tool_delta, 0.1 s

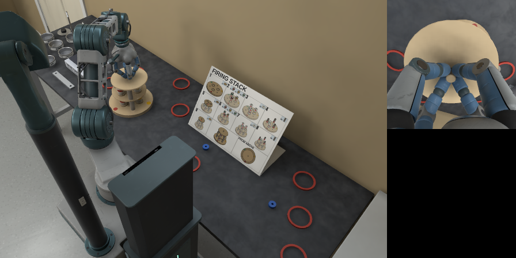R -293 941 1185, 2 100 0, -38 1 92, 10, tips 0 -15 157, 14 0 157, 0 14 157, -15 0 157. Base. Camera 1907, 0 74 67, 100 0 0

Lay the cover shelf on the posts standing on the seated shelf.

R504532499499500495490t500513493i481502489m501482489r522502487 B500500500
